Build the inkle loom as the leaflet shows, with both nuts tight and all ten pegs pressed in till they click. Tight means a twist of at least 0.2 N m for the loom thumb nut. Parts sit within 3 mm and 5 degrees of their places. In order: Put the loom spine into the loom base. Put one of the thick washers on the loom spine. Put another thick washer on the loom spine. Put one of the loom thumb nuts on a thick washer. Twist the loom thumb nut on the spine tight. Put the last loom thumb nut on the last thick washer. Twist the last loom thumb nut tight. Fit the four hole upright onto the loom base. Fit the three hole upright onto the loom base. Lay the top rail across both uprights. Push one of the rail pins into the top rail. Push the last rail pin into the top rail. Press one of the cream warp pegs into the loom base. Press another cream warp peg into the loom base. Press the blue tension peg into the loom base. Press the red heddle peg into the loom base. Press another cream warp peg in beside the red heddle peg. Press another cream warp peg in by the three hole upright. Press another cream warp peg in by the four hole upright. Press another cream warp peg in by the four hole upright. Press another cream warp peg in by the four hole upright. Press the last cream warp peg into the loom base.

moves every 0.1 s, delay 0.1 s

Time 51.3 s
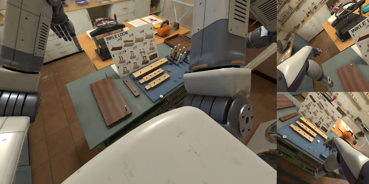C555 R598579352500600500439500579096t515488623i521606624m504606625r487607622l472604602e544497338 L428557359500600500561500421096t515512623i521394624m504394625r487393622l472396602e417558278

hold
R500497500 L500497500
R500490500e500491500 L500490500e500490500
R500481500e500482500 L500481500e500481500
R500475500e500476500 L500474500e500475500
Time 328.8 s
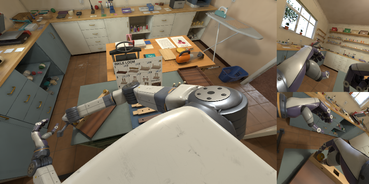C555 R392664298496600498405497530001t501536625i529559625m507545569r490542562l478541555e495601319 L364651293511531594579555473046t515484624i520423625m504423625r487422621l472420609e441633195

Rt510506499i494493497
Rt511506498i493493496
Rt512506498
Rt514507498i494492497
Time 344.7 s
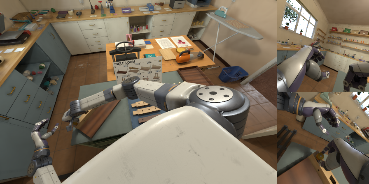C555 R392664299496600498400496500009t513530624i515563625m506545562r490543556l478542551e495596323 L364651293511531594579555473046t515484624i520423625m504423625r487422621l472420609e441633195

R500499498500506500500t508513497i501490498
R500500500500500500500
hold
hold
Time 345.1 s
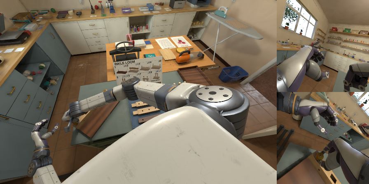C555 R392664299496600498400496505009t513530624i515563625m506545562r490543556l478542551e495597323 L364651293511531594579555473046t515484624i520423625m504423625r487422621l472420609e441633195

hold
R499500497
R500500499t504510497i501492497
Rt501504499i500497499
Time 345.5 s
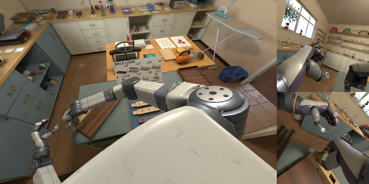C555 R392664300496600498400496503007t516531624i515562625m506545562r490543556l478542551e495597323 L364651293511531594579555473046t515484624i520423625m504423625r487422621l472420609e440633195

Rt499499500i500501500
Rt499496500i500504500
Rt500495500i500505500
Rt500493500i500508500m500499504r500498503l501498502
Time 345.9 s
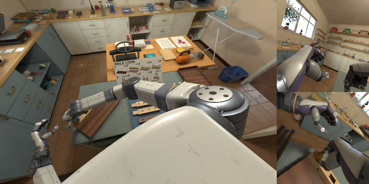C555 R392664300496600498400496503011t515529624i515565625m506545562r490543556l478542551e495597323 L364651293511531594579555473046t515484624i520423625m504423625r487422621l472420609e441633195

Rt500493500m500499506r500497504l501497503
Rt500497500i500503500m500501507r500498506l500498506
Rm500500506
Rm500500506r500500503l500500503
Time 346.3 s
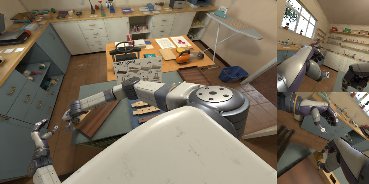C555 R392664300496600498400496503020t515522624i515571625m506544569r490540561l478539556e495597323 L364651293511531594579555473046t515484624i520423625m504423625r487422621l472420609e441633195

Rm500500502r500500502l501500502
Rm500500502r500500502
Rm500500502r500500502l500500502
Rm500500502r500500502
Rm500500501r500500502l500500501
R500500500500498500500
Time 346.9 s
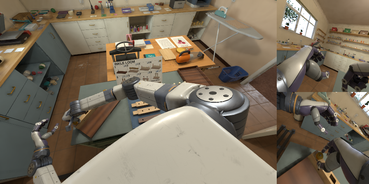C555 R392664300496600498400496503019t515523624i515571625m506544574r490540565l478539559e495597323 L364651293511531594579555473046t515484624i520423625m504423625r487422621l472420609e441633195

R500500499501491500500
R500500499501485500500
R500500498501485501500
R500500498500491501500
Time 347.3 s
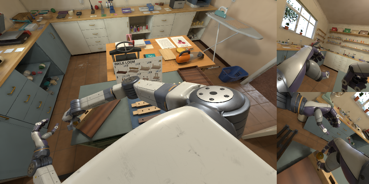C555 R392664299496600498400496495019t515523624i515571625m506544574r490540566l479539559e495595324 L364651293511531594579555473046t515484624i520423625m504423625r487422621l472420609e441633195

hold
R500499499
hold
R500500499
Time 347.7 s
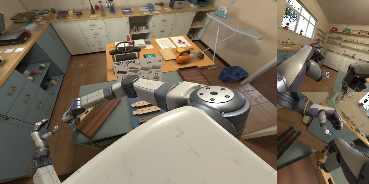C555 R392664299496600498401495484019t515523624i515571625m506544574r490540566l479539559e494594324 L364651293511531594579555473046t515484624i520423625m504423625r487422621l472420609e441633195

R500500499
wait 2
Rt500501500i500499500
Rt500504500i500496500
hold
Ri500496500
Rt500503500i500496500
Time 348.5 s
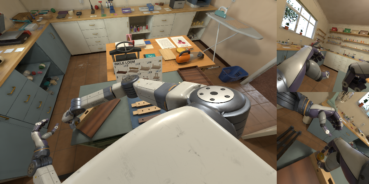C555 R392664298496600498401495485015t515526624i515568625m506544574r490540566l479539559e494594324 L364651293511531594579555473046t515484624i520423625m504423625r487422621l472420609e441633195

Ri500496500
Rt500503500i500495500
Rt500501500i500497499
Rt501505499i501494498m500500498r500500498l500500498
Rt500508498i501491497m500500497r500500497l501500497
hold
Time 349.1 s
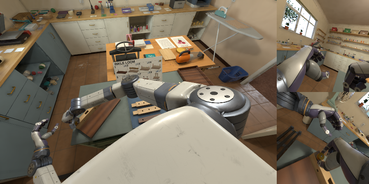C555 R392664298496600498401495485012t515527624i515565625m506544574r490540566l479539559e494594324 L364651293511531594579555473046t515484624i520423625m504423625r487422621l472420609e441633195

Rt500509498i501491498m500500497r500500497l501501497
Rm500500497r500500497
Rt501509498i502490498m500500497l501500498
Rm500500497r500500497l500500498
Rm500500497l500500498
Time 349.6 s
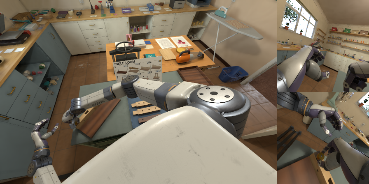C555 R392664298496600498401495485011t515528624i515565625m507544569r490540561l479540555e494594324 L364651293511531594579555473046t515484624i520423625m504423625r487422621l472420609e441633195

Ri501489497m500500497r500501497l500500498
Rt501510498m500500497l500501498
Rm500500497r500501498
hold
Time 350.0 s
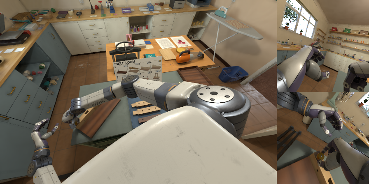C555 R392664298496600498401495485011t515528624i515564625m507544565r490541558l479540552e494594324 L364651293511531594579555473046t515484624i520423625m504423625r487422621l472420609e441633195

Rm500501498r499501499l500501499
Rt501511497i502488496r499501499
hold
Rr500501499
R501500500500501500500
R501500500500505500500
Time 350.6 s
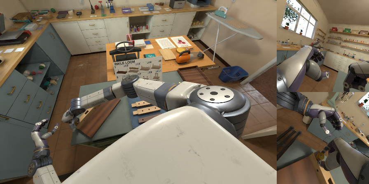C555 R392664298496600498401495485011t515529624i515564625m507545562r490542556l478541551e494594324 L364651293511531594579555473046t515484624i520423625m504423625r487422621l472420609e441633195

R500500500500509499500
R500500500500511499500
R500500500499511500500
R501500500499511500500
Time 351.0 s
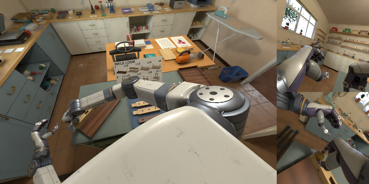C555 R392664298496600498400496495011t514529624i515564625m507545562r490543556l478541551e495596323 L364651293511531594579555473046t515484624i520423625m504423625r487422621l472420609e441633195

R501500500500512500500t503510497i501489497
R500500500500512500500
R500500501500511500500t505511497i502488497
R500500500500510500500
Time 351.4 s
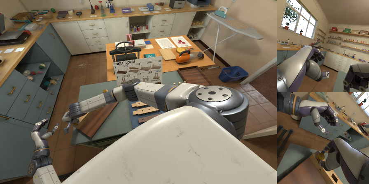C555 R392664298496600498401496510010t513529624i515564625m507545562r490543556l478541551e496599322 L364651293511531594579555473046t515484624i520423625m504423625r487422621l472420609e441633195

R500500500500508499500
R500500500500506499500
R501500500500504500500
R501500500500504500500
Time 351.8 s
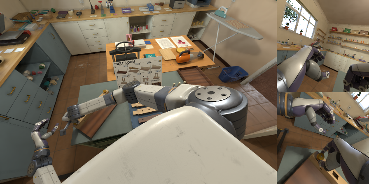C555 R392664298496600498402497522010t513529624i516563625m507545562r490543556l478541551e495600320 L364651293511531594579555473046t515484624i520423625m504423625r487422621l472420609e441633195

R500500500500504500500
R500500500500504500500t507511497
R501500500500499500500
hold
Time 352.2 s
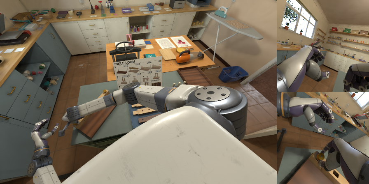C555 R392664298496600498403497526010t512529624i517563625m507545562r490543556l478541551e495601319 L364651293511531594579555473046t515484624i520423625m504423625r487422621l472420609e441633195

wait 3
Rt504506499i500494498
Rt500499500i500499500
Rt500498500i500502500
Rt500496500i500504500
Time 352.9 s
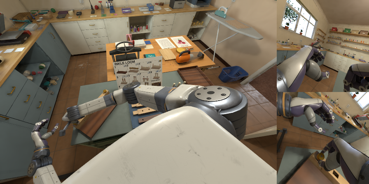C555 R392664298496600498403497524011t513529624i516564625m507545562r490543556l478541551e496601319 L364651293511531594579555473046t515484624i520423625m504423625r487422621l472420609e441633195

Rt500496500
Rt500498500
Rt501499500i500502500m500499503r500499502l500499501
Rt501499500i499502500m500498507r500499504l500499503
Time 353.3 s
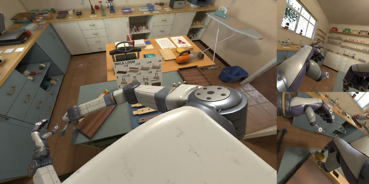C555 R392664298496600498403497524017t513525624i516568625m507545562r490543556l478541551e496601319 L364651293511531594579555473046t515484624i520423625m504423625r487422621l472420609e441633195

Rm500499508r500497505l501497504
Rt501499501m500499507r500499506l501499506
Rm499500505l500500504
Rr500500504l500500503
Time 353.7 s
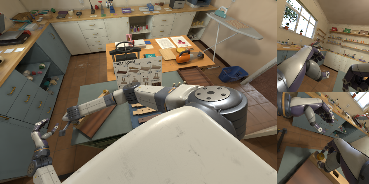C555 R392664298496600498403497524018t514524624i515570625m507543570r490540561l479539555e496601319 L364651293511531594579555473046t515484624i520423625m504423625r487422621l472420609e441633195

Rl500500502
Rm500501501
Rt500496501i500505501m500500505
Rt500485502i501515502m499504522
Rt500474500i504527500m498525543r500500501
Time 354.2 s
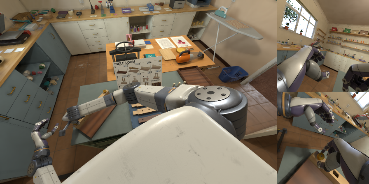C555 R392664298496600498403497524018t515523625i515571625m506543574r490540565l478539559e496601319 L364651293511531594579555473046t515484624i520423625m504423625r487422621l472420609e441633195

Rt501472499i505526499m499549545
Rt501477496i506519497m501558529
Ri505510497m501538511l501500501
Rm502521501
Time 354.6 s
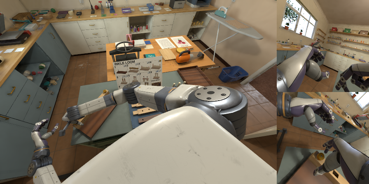C555 R392664298496600498403497524086t515493624i520602625m505586625r490540566l478539559e496601319 L364651293511531594579555473046t515484624i520423625m504423625r487422621l472420609e440633195

Rt500499500
hold
hold
Rt500510502i500497500m500494500
